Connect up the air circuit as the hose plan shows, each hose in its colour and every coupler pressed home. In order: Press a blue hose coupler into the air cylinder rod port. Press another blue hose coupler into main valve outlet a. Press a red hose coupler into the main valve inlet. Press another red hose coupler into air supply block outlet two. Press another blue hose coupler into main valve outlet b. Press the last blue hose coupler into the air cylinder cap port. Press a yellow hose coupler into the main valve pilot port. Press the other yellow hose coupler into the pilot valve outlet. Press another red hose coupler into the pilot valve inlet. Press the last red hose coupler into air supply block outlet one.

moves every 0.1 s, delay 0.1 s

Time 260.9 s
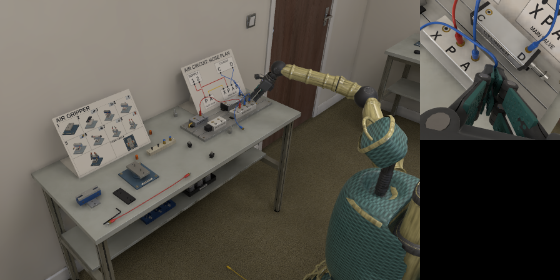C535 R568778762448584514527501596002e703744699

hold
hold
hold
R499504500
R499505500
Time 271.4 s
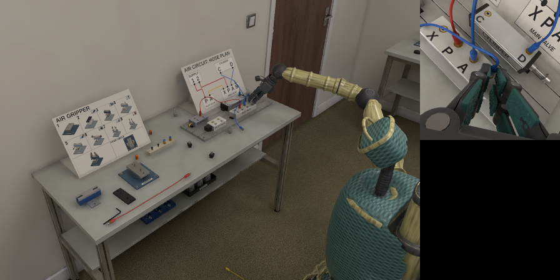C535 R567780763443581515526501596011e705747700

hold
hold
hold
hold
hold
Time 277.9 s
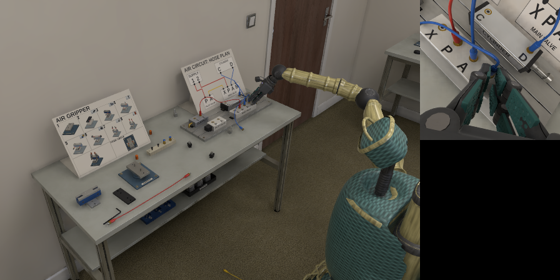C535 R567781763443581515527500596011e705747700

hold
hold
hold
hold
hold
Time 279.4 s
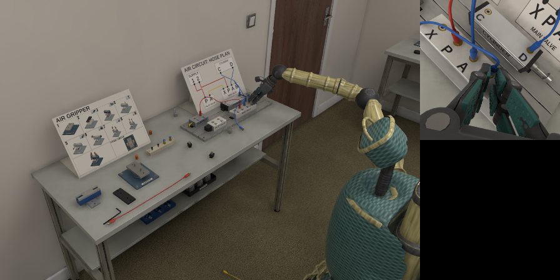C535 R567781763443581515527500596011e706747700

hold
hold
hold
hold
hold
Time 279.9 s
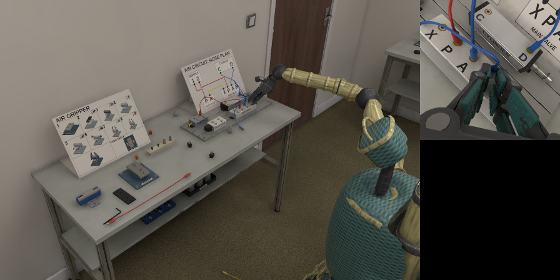C535 R567781763443581515527500596011e706747700

hold
hold
hold
hold
hold
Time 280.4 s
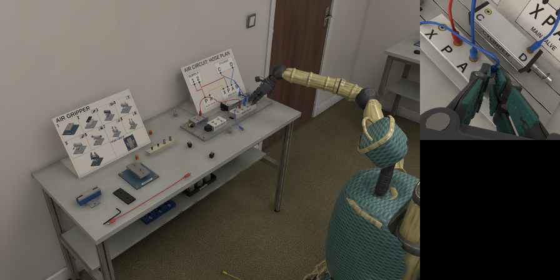C535 R567781763443581515527500596011e706747700

hold
hold
hold
hold
hold
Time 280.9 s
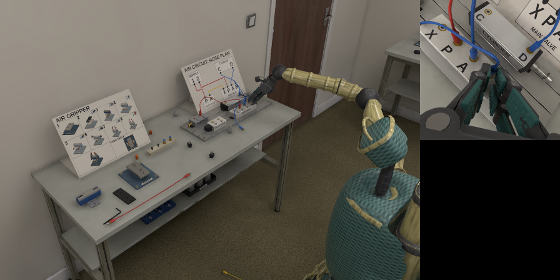C535 R567781763443581515527500596011e706747700

R500500500500500500510
R500500500500500500506
hold
R499500499
R499499499
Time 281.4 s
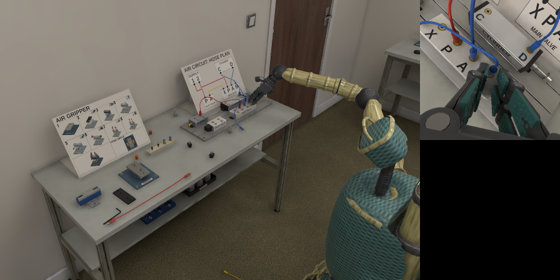C535 R567781763443581515526501596017e706747700

R499497499501500501500
R500494499
R501494499
R500496499
hold
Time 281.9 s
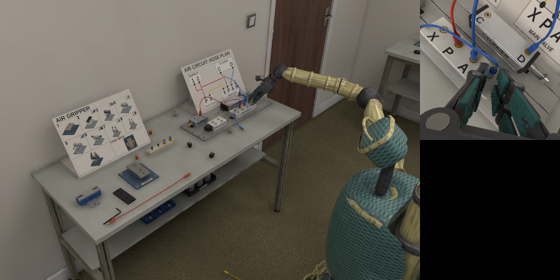C535 R567780763443580516527500596017e706746700

R500500500500500500483
hold
hold
hold
hold
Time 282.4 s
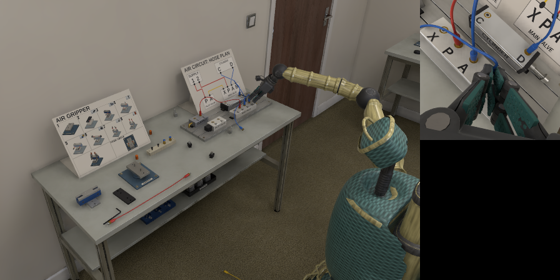C535 R567779763443580516527500596005e706746699

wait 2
R500504499
R500509499
R500512499e501507503
R499515500
R499515500
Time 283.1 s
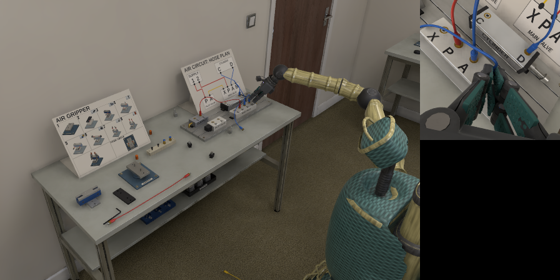C535 R567780762441579517527500596005e708747700

R498510500
R499504500
R499499500
R499498500
hold
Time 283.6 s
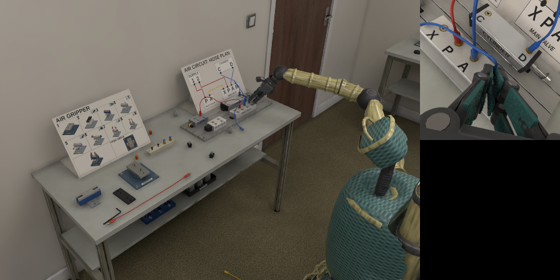C535 R567781762442580516527500596005e707748700

R499498500
hold
hold
R499498499501500501518
hold
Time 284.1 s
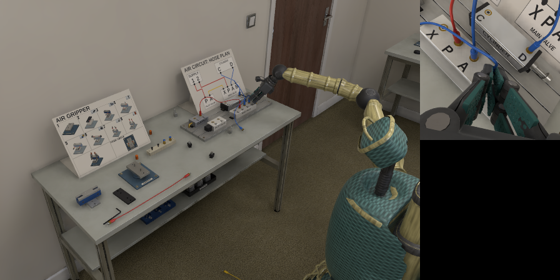C535 R567781763443581516526500596005e706747700

hold
hold
hold
R504496498500500499500
R509490496
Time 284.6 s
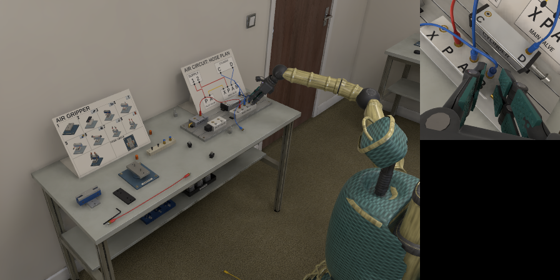C535 R567780762443580516526500596024e707747700

R516477494
R523467492e521491495
R529458487e526489494
R532455482e529487492
R533453479e530486490
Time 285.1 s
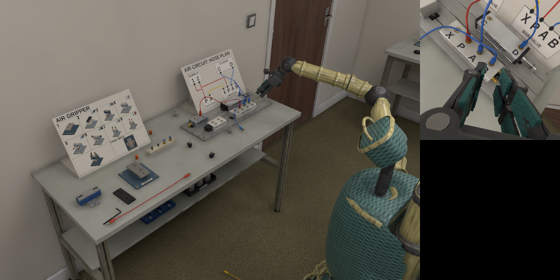C535 R579765758443580516527499596024e716743698

R533455478e529487489
R532461480e527490490
R527468482
R516481489
R506492495
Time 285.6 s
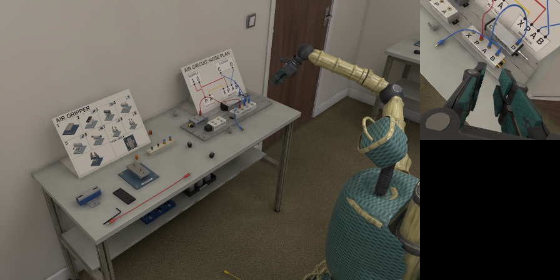C535 R595744748443580517527499596024e731737693

hold
hold
R500499499
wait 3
R499499499
hold
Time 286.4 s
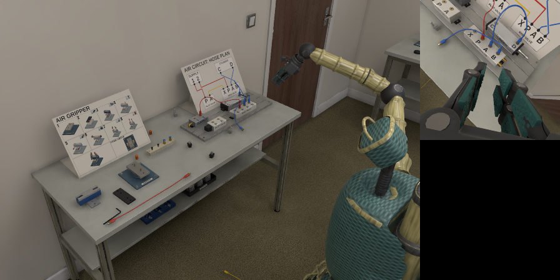C535 R596744747443581516527499596024e733736692

hold
hold
B500500505
B500500518
R498500498 B500500536
R496500498 B500500551
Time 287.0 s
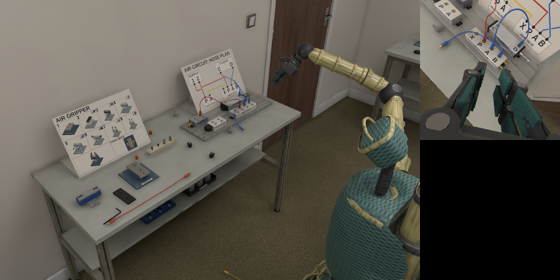C535 R591743745442580515524500597024e729736693

R496500498 B500500558
B500500557
R500499499 B500500548
B500500533
R502499500
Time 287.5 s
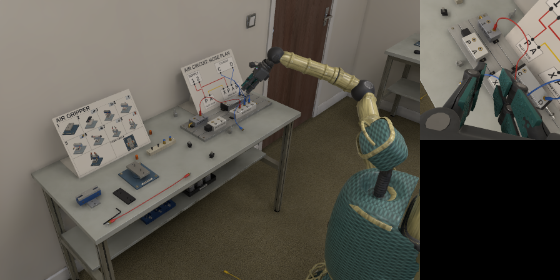C535 R550744724441581503505499600024e695736700

R504499501
R503499501
hold
hold
hold
